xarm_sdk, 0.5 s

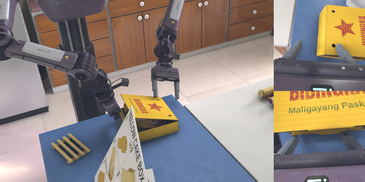R 451 28 807, 2 31 -95, 100 -7 0, 110. L 412 248 823, 69 -31 -66, -7 -93 36, 90. Base. Camera 1404 -218 1534, -81 28 -53, 38 92 -9
right.set_servo_cartesian([451.5, 28.1, 806.7, 179.8, -17.9, 86.1])
right.set_gripper_position(850)
left.set_servo_cartesian([411.8, 248.3, 822.5, 151.1, -41.3, 15.8])
left.set_gripper_position(694)
base.move(0.0, 0.0, 0.0)

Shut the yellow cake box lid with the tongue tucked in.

right.set_servo_cartesian([451.4, 28.8, 806.8, 179.8, -18.1, 85.9])
left.set_servo_cartesian([408.9, 206.1, 827.2, 151.5, -41.5, 15.6])
left.set_gripper_position(697)
base.move(0.0, -0.2, 0.0)
